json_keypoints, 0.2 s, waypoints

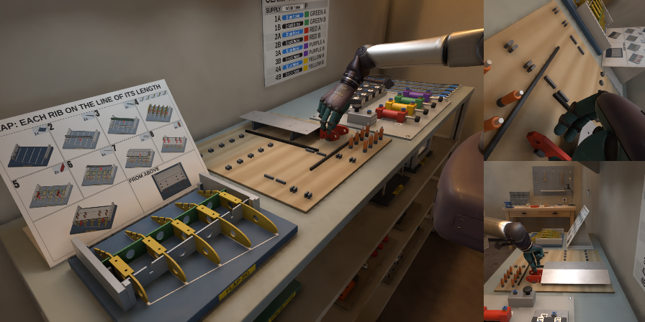R 548 -287 56, 27 2 -96, 2 100 2, 24, tips 15 27 125, 24 67 125, 6 67 125, -10 40 66, -21 39 60. Base. Camera 76 590 444, 63 -62 -46, -72 -69 -7
{"arm": {"points": [515.2, -289.0, 171.3, 547.7, -309.3, 55.4, 548.5, -265.0, 56.4], "thumb": [14.7, 27.5, 124.5], "index": [24.1, 66.7, 125.3], "middle": [6.4, 66.9, 125.3], "ring": [-10.1, 40.2, 65.8], "little": [-21.1, 38.7, 60.0]}, "base": [0.0, 0.0, 0.000]}

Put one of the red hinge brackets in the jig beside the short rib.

{"arm": {"points": [514.8, -288.2, 158.4, 547.4, -308.8, 42.5, 548.2, -264.3, 43.4], "thumb": [14.8, 27.6, 124.5], "index": [24.1, 67.0, 125.2], "middle": [6.3, 66.6, 125.3], "little": [-21.3, 39.2, 59.7]}, "base": [0.0, 0.1, 0.000]}
